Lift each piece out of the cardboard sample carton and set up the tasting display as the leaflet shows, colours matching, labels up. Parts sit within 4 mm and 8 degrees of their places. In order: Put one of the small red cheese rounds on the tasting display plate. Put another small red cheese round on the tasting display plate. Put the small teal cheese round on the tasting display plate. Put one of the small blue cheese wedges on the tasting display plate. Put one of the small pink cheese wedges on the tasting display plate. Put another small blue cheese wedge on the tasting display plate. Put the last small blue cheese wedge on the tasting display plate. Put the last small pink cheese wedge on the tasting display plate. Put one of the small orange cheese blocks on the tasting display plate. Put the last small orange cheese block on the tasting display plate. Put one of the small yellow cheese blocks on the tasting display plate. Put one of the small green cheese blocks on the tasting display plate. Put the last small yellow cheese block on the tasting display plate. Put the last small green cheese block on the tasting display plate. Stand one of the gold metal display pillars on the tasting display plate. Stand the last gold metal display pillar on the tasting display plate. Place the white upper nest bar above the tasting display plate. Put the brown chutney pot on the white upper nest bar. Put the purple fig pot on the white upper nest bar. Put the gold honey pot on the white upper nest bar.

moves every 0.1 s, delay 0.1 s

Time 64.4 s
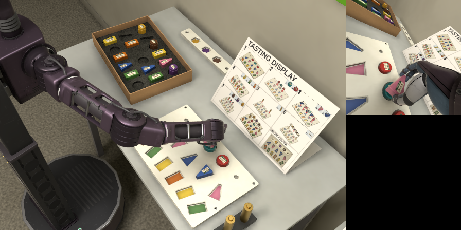C552 R535769432500600500527500596043t513511604i522568606m504565605r492534554l482533548e470703395

hold
Rl501500501
hold
R498499502
R498499503
hold
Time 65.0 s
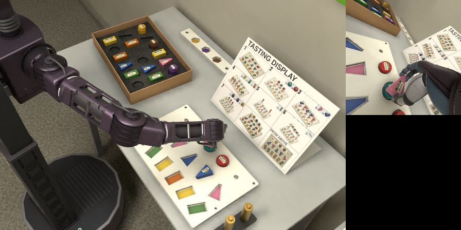C552 R535769432500600500527500596043t513511604i522568606m504565605r492534554l482533549e470703395

hold
hold
B500496495
B499486482
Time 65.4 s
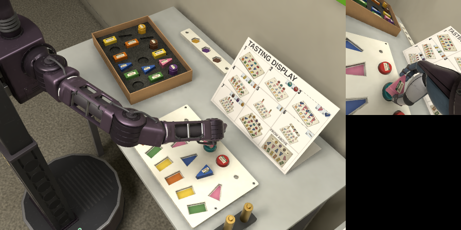C552 R535769432500600500527500596043t513511604i522568606m504565605r492534554l482533549e470703395

B497474466
B495464454
B495462451
B496466457
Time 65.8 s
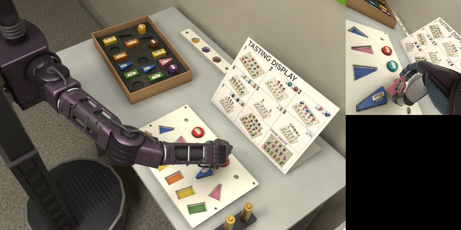C552 R538769406500600500537500593043t513511604i522568606m504565605r492534554l482533549e470703379

B498479473
hold
hold
hold
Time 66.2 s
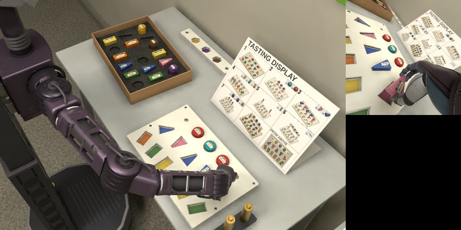C552 R538769389500600500543500590043t513510604i522568606m504565605r492534554l482533549e468703362

hold
hold
hold
hold
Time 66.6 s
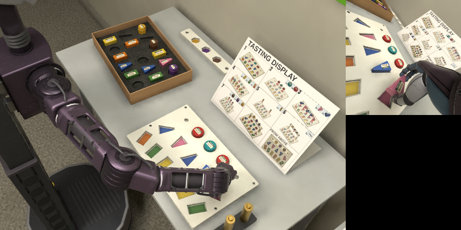C552 R539769389500600500543500590043t513510604i522568606m504565605r492534554l482533549e468703363

hold
hold
hold
R499506498
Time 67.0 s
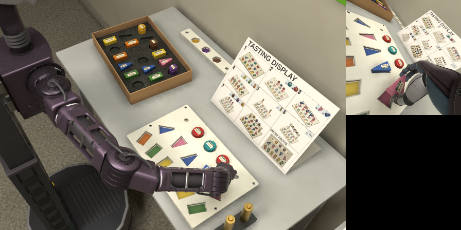C552 R538769389500600500543500590043t513510604i522568606m504565605r492534554l482533549e468703363

R499512496
R499513496
R500509499
R499506501
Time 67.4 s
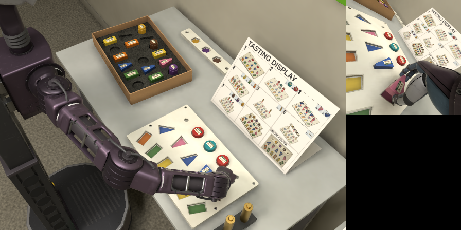C552 R538773387500600500543500590043t513510604i522568606m504565605r492534554l482533549e469704364

R499505501
hold
hold
R499499501
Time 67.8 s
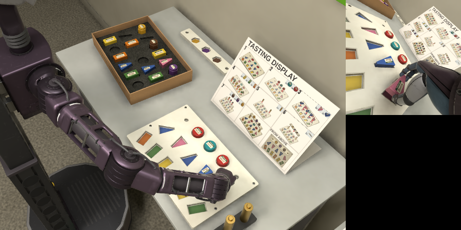C552 R539775387500600500543500590043t513510604i522568606m504565605r492534554l482533549e470705365

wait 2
R500503499499497499500
R501507498499495498500
R501510499499496498500
R500510500
R499508501
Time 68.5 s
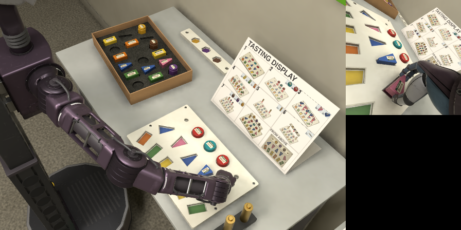C552 R539778387502600499539500592043t513510604i522568606m504565605r492534554l482533549e472706366

R499505501
hold
hold
Rm501501500r500500501
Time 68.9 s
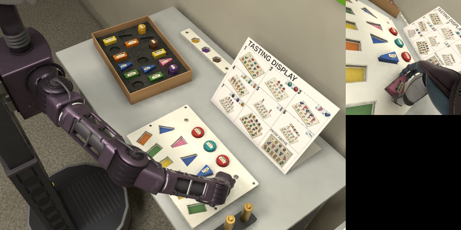C552 R539780387503600499539500592043t513510604i523568606m504564605r492534554l482533549e472707367

Rt500499500i498500499m501504500
Rt500494500i499506499m501509500
R500497501t500491500i499509500m501512500
R500487501i499509500m502513500l500500501
R498475504i498507500m502510500
R492464511500497500500i497503500m501504500
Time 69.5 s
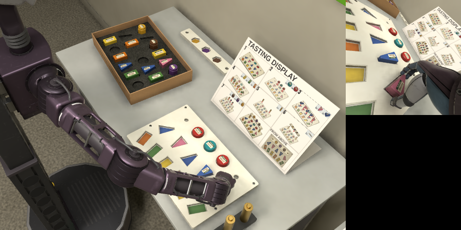C552 R539777386503600499539500592062t513502605i522577605m505577605r492534555l482533550e471705365

R486459521500494500500i498500500m500500501
R479467532500493500500m500498500
R474481541500492501500
R471492547500492501500
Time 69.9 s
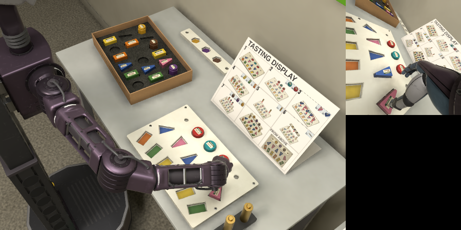C552 R534764394503600499533500594065t513501604i520578605m506578605r492534555l482533550e465702360

R470497549501492501500
R469500549501491501500
R469500549501491500500
R469500549500492500500
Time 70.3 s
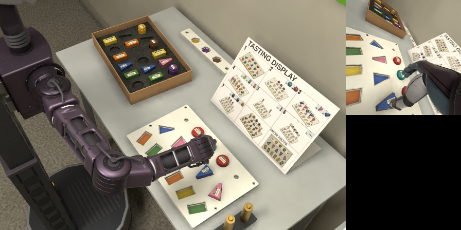C552 R521762416502600499520500598064t513501604i520578605m506577605r492534555l482533550e464701359

R469499548500492501500
R469499548501492501500
R469500549501491501500
R470500548500491500500e519501517
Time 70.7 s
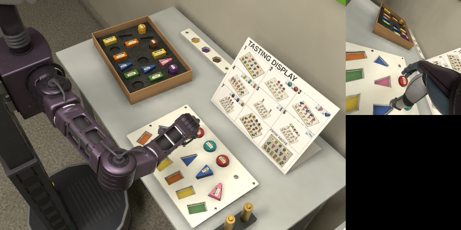C552 R510762433502600499510501599064t513501604i520578605m506577605r492534555l482533550e467702362

R470499548500492500500e521500520
R469499548501492500500e522499524
R469500548501492501500
R469500548500492501500
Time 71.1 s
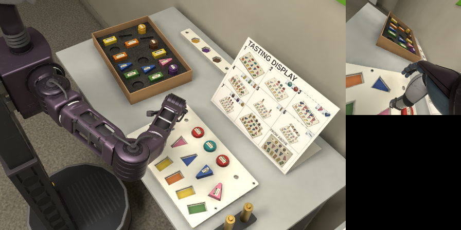C552 R498762452502600500498500600064t513501604i520578605m506577605r492534555l482533550e475702370

R470500548500492500500
R470499548500492500500
R469499547501492501500e521500543
R469500548501492500500
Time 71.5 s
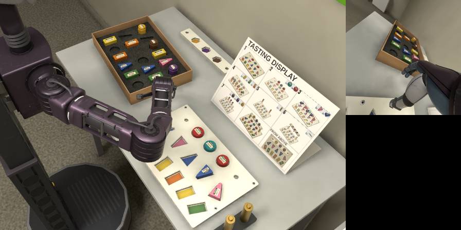C552 R484762474501600499485501599064t513501604i520578605m506577605r492534555l482533550e488703390

R470499548501492500500
R469499548500491500500
R470500547500492500500
R469500547500492500500
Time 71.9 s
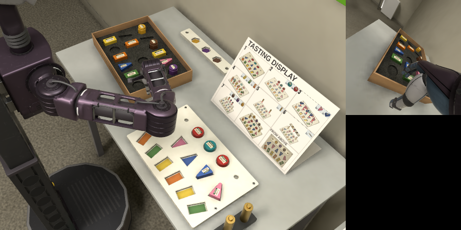C552 R473762492501600500475500597064t513501604i520578605m506577605r492534555l482533550e492704406

R469499547501492500500e501501554
R469499547501492500500e497500554
R469500547501492500500e493503553
R470502546500492500500e489505552
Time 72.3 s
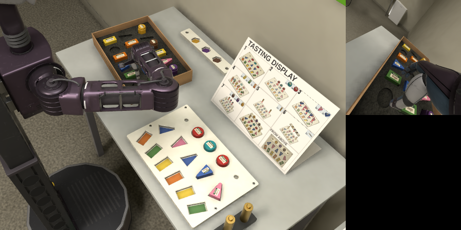C552 R461762511501600500464500593064t513501604i520578605m506577605r492534555l482533550e493705429

R472504543500492500500e486507548
R478507534501494500500e487509536
R484511523501496500500e490509523
R492511511e494507512
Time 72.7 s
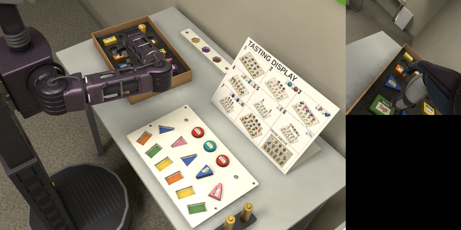C552 R450764529500600499454501589064t513501604i520578605m506577605r492534555l482533550e488707449

R497509503500499500500
hold
hold
hold
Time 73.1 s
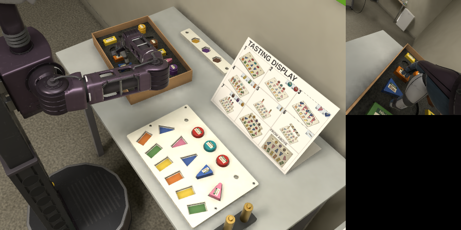C552 R448767531500600500452500588064t513501604i520578605m506577605r492534555l482533550e486710452

hold
R499500500
R499500499
hold
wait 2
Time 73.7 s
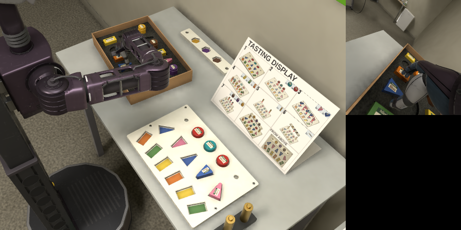C552 R448767531500600500452500588064t513501604i520578605m506577605r492534555l482533550e486710452

R499504500t500511500i500489500m500489500
R498508500t500505500i500498500m500497500l500500499
R498510500i500497500m500496500
R498510500t500504500i500496500m500496500
R499512500i500496500
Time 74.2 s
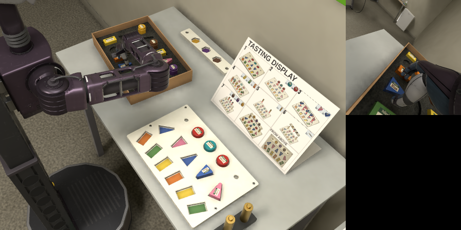C552 R448770531500600500452500588053t513507605i520573606m506572605r492534555l482533550e486711452

R499513500i500496500l500500501
R499511500t500503500
R499507500t500510499i500495499m499495499r500500499l500500499
R499504500t500502500i500498500m500498500r500499500l501500500
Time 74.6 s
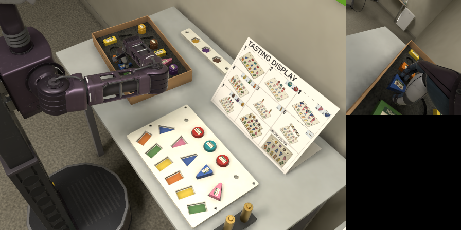C552 R448775531500600500452500588044t513511605i520569606m506567605r492534555l482533550e485715452

Rt500509499i500495500m500495499r500500499l500500499
Rt500496500i500501500m500502500r500500501l500500501
hold
Rm500503501
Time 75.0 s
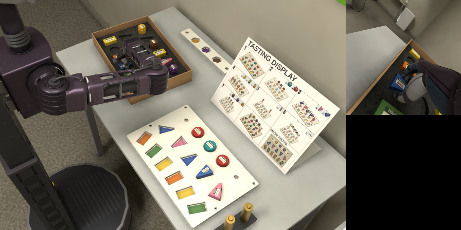C552 R448776531500600500452500588035t513517604i520565605m505564605r492534555l482533550e485715452

Rt500510500i500488500m500489500
R499499500i500488500m500489500
R499498500i500489500m500489500
Rt500502499i500500499m500501499l500500499
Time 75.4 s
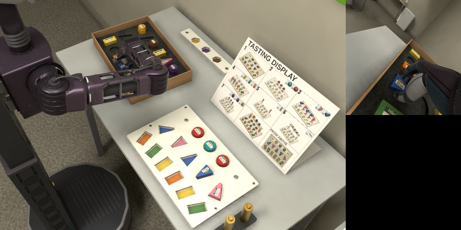C552 R448776531500600500452500588026t513520604i520559606m505558605r492534556l482533550e485715452

Rt501508498i499497499m500500499r500500498l500500498
Rt501514496i499494498m500498498l501500498
R499499500m500496498r500500497l501500498
R499497500t501514496i499489497m500493498l501500498
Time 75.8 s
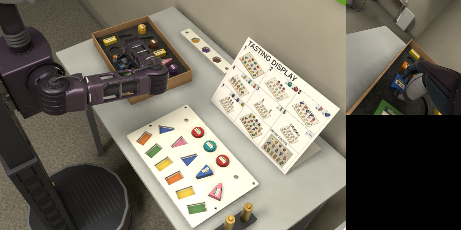C552 R448776531500600500452500588023t513523604i520560605m505557604r492534554l482533549e485715452

R499489500r500500498
R499478500t502514496r500500498l500500498
R503470492500501500500t502515496r500500498l500500498
R511466479500504500500r500500498e513475476
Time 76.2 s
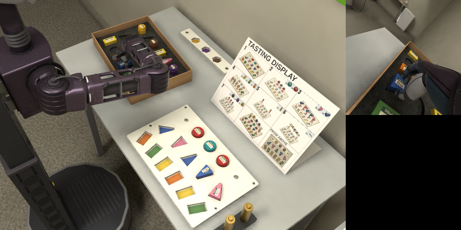C552 R448771531500600500452500588022t513523604i520559605m506556604r492534552l482533547e486713452

R518471466500506500500m499494498r500500498l500500498e516476462
R524484457500506500500r500500498
R527494452499507500500
R528499450499507500500
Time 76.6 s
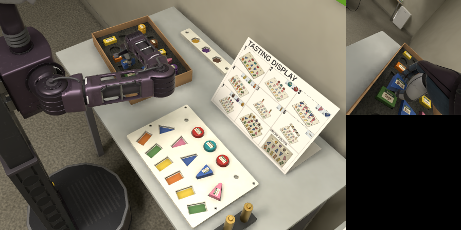C552 R457760516500600501459500591022t513523604i520559605m505556604r492534549l482533544e493704432

R528500449499507500500r500501499l500501499
R528501449500507500500
R527500450500507500500e494496441
R528500450499507500500e490493442
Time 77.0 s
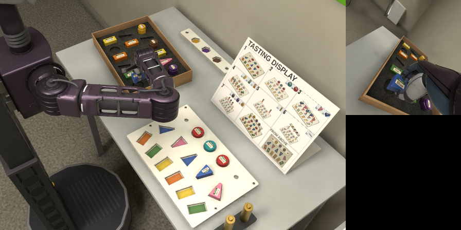C552 R467760498500600501468499595022t513523604i520559605m505556604r492534548l482534543e493704413

R528500450499507500500r499501499l500501499
R527500451499507500500
R528501450499507500500
R528502450499507500500
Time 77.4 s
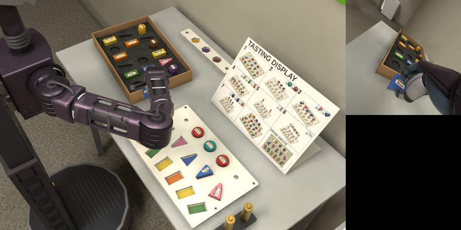C552 R479760477500600501478499597022t513523604i520559605m505556604r491535547l482535543e488703390

R527508453499507500500
R525517457499507500500
R519524467499507500500e485501480
R511528480500505500500
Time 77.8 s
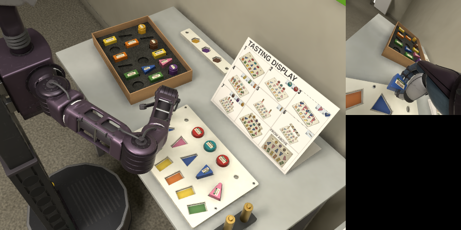C552 R492765455500600500489500599022t513523604i520559605m505556604r491535547l482535542e476704371

R504524493500503500500
R501516499
R499508501
R499506500
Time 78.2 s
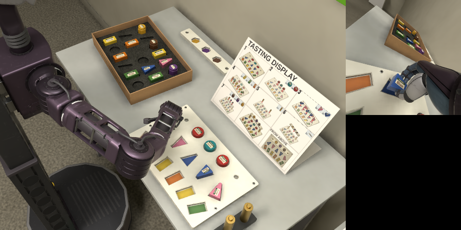C552 R494773452499600500493500600022t513523604i520559605m505556604r491535547l482535542e476705372

R499504500
R499502501
hold
hold
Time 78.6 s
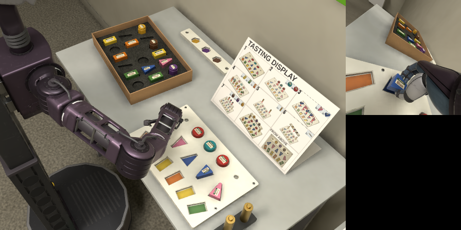C552 R494775452500600500493500600022t513523604i520559605m505556604r491535547l482535542e477705372

hold
R500505501499501500500
R500510501499501501500
R500513501
R499512500
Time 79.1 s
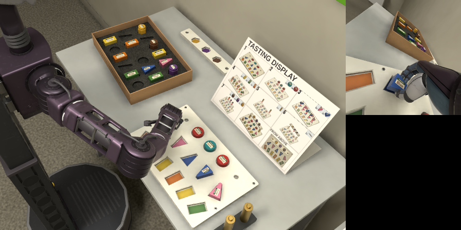C552 R494778452499600499494501600022t513523604i520559605m505556604r491535547l482535542e478706373

R499508500
hold
hold
R499500501t501508498i499495499m500497499
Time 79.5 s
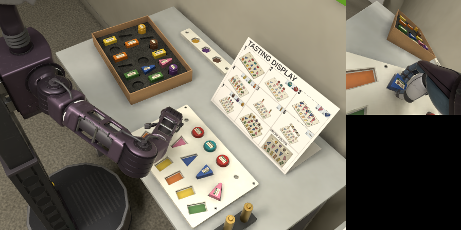C552 R494781452499600499494501600022t513522604i520559605m505555604r491535547l482535542e478707374

R499499501t501500500i500499500m500499500
Rt500498500i500502500m500502500
R499497501t500496500i500504500m500504500
R499487501t500489500i500511500m500512500r500500501l500500501
R499475503m500511501r500498503l501498504
R497464511500498500500i500505500r500499505l500499503
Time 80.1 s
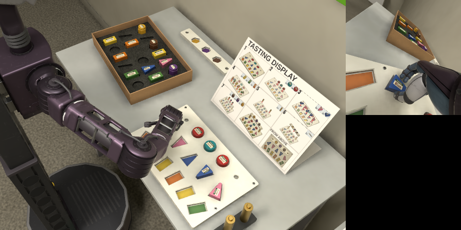C552 R494777452499600499494501600037t513515604i520566605m505563604r491535548l481535543e477707373

R493460522500495500500t500497500l501498505
R489468536500493500500r500500502
R487481547500492500500r500500502l501499503e523494534
R486491553500491500500e526496545
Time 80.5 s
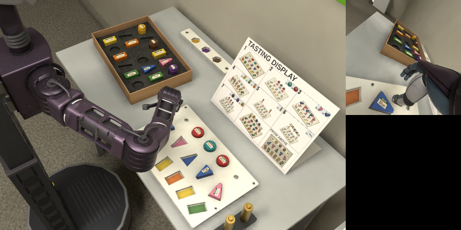C552 R491763462499600499486500599046t513510604i520569605m505568605r491534552l482533548e480704376

R485497555500491500500r500500502l500500501e524499549
R484500555500492500500r500500502l500500501e520503550
R484500554501492499500e516503552
R484500554501492499500e512502553
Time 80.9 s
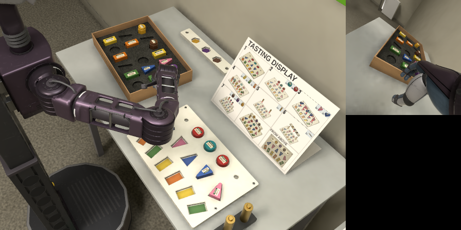C552 R485762485499600499474501597046t513510604i520569605m505568605r491534554l482533550e490703396

R484499554501492499500r500500501e508503554
R484499554501492500500e504504555
R484500554501491500500e500505555
R485501553501491499500e496505554
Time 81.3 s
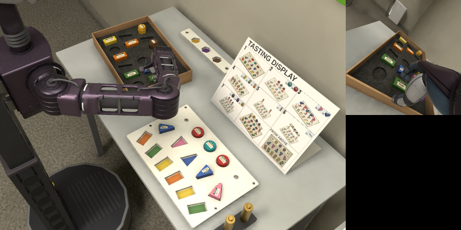C552 R479762507499600499463500593046t513510604i520569605m505568605r491534555l482533550e494704419

R485503550501492499500
R488508538501494499500
R491512526501496500500
R496511512501498500500
